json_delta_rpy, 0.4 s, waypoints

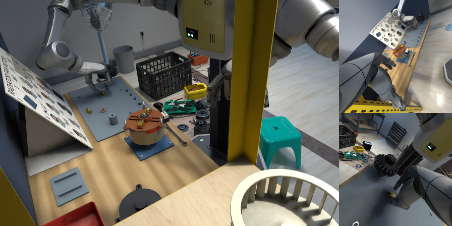R 487 -224 26, -9 2 -100, -98 20 9, 12, tips 15 31 134, 16 71 136, 7 47 80, -11 43 71. L 438 390 187, -1 0 -100, -61 79 0, 104, tips 9 10 133, 26 -112 134, 7 -112 135, -11 -43 71. Base. Camera 930 704 553, -53 -63 -56, -72 69 -8

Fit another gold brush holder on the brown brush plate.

{"right": {"position": {"x": 0.8, "y": 0.7, "z": -7.2}, "thumb": {"thumb_x": 0.0, "thumb_y": 0.6, "thumb_z": 0.1}, "index": {"index_x": 0.5, "index_y": 0.1, "index_z": -0.7}, "middle": {"middle_x": -0.1, "middle_y": 0.1, "middle_z": 0.2}, "ring": {"ring_x": 0.0, "ring_y": -0.1, "ring_z": 0.0}}, "left": {"position": {"x": 0.2, "y": 0.1, "z": -0.1}, "grip": 0.99, "thumb": {"thumb_x": -0.4, "thumb_y": 0.2, "thumb_z": 0.6}, "index": {"index_x": 0.0, "index_y": -0.2, "index_z": 0.0}, "middle": {"middle_x": 0.4, "middle_y": -0.8, "middle_z": 0.4}, "ring": {"ring_x": 0.0, "ring_y": 0.0, "ring_z": 0.1}}, "base": {"forward": 0.0, "left": 0.1, "turn_left": 0.0}}
